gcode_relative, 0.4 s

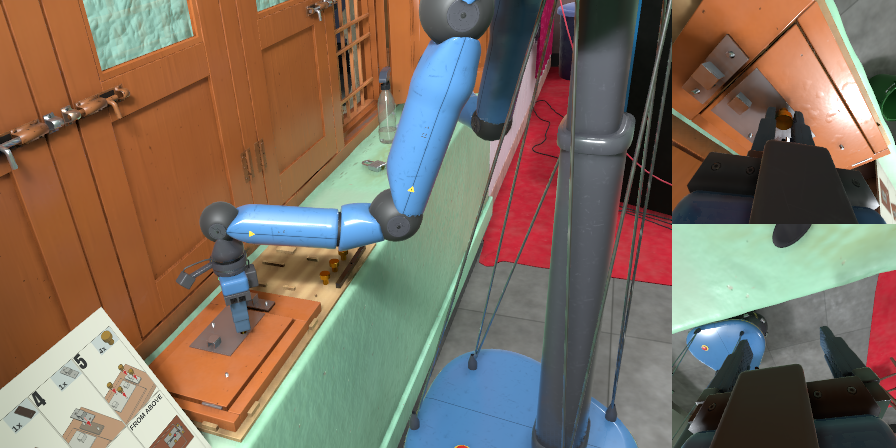R 379 -481 133, 0 0 -100, 0 -100 0, 94. L 454 422 71, 0 0 -100, -72 70 0, 24. Base. Camera -230 1166 791, 45 -76 -47, -88 -47 -9

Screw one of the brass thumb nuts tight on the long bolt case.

T2 G91 G1 X0.0 Y0.0 Z-0.5 A-0.2 B-0.3 C-1.0 S38.5
